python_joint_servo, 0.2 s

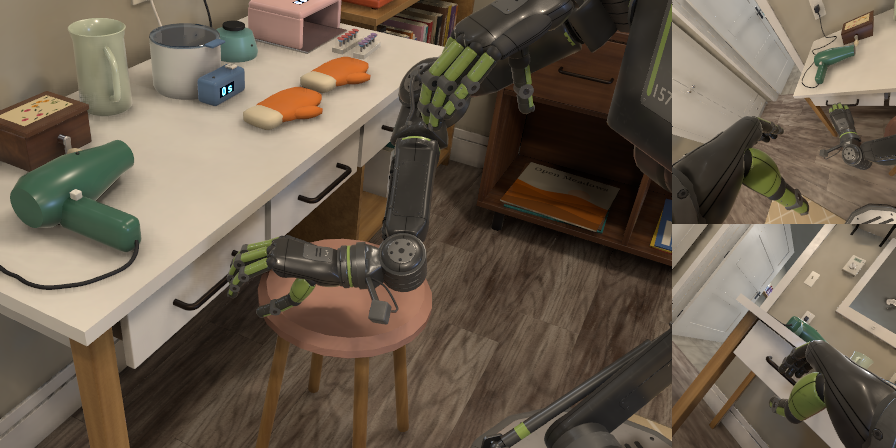R joints 46 30 -94 84 146 80 -65, 580 -203 36, 65 -23 -73, 69 -23 68, 38, tips 15 21 124, 21 73 125, 4 73 126, -12 81 122, -28 73 110. L joints 119 11 -87 121 83 -95 110, 359 -50 384, 0 0 -100, -100 0 0, 96, tips 15 12 123, 21 -106 124, 4 -106 125, -13 -107 122, -28 -104 102. Torso joints 339. Camera 727 600 706, -26 -79 -55, -96 28 5
right.servo_j([0.802, 0.532, -1.636, 1.463, 2.554, 1.396, -1.128])
right.gripper.move(0.038)
right.move_thumb(0.015, 0.021, 0.124)
right.move_index(0.021, 0.073, 0.125)
right.move_middle(0.004, 0.073, 0.126)
right.move_ring(-0.012, 0.081, 0.122)
right.move_little(-0.028, 0.073, 0.110)
left.servo_j([2.075, 0.196, -1.523, 2.114, 1.447, -1.656, 1.916])
left.gripper.move(0.096)
left.move_thumb(0.015, 0.012, 0.123)
left.move_index(0.021, -0.106, 0.124)
left.move_middle(0.004, -0.106, 0.125)
left.move_ring(-0.013, -0.107, 0.122)
left.move_little(-0.028, -0.104, 0.102)
torso.move(0.339)

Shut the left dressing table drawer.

right.servo_j([0.798, 0.559, -1.646, 1.571, 2.557, 1.405, -1.178])
right.gripper.move(0.040)
right.move_thumb(0.015, 0.020, 0.124)
right.move_index(0.021, 0.074, 0.125)
right.move_middle(0.004, 0.074, 0.126)
right.move_ring(-0.012, 0.076, 0.122)
right.move_little(-0.028, 0.076, 0.110)
left.servo_j([2.075, 0.197, -1.523, 2.116, 1.447, -1.657, 1.917])
